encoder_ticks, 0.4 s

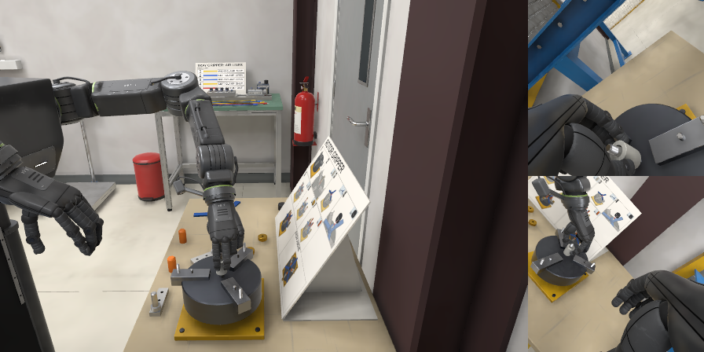R joints -46 108 59 131 86 -59 36, 442 -221 274, 0 0 -100, 91 42 0, 55, tips 12 5 105, 18 73 105, 3 73 105, -10 73 102, -23 75 91. L joints 96 22 -113 82 102 -33 -5, 576 -7 119, 0 0 -100, -49 87 0, 14, tips 12 -24 104, 20 -51 106, 4 -51 105, -9 -35 47, -18 -35 43. Torso joints 732. Base. Camera 816 -560 542, -24 90 -38, 97 26 -1
1519,3275,2719,3534,3022,1379,2457,55,12,5,105,18,73,105,3,73,105,-10,73,102,-23,75,91,3143,2301,758,2986,3209,1674,1991,14,12,-24,104,20,-51,106,4,-51,105,-9,-35,47,-18,-35,43,732,0,0,2048

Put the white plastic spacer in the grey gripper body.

1519,3275,2718,3533,3022,1379,2456,55,13,6,105,18,73,105,3,73,105,-10,73,102,-23,75,92,3127,2296,754,2977,3199,1686,1989,0,14,-42,98,18,-40,102,4,-43,101,-9,-35,47,-18,-35,43,732,0,0,2048
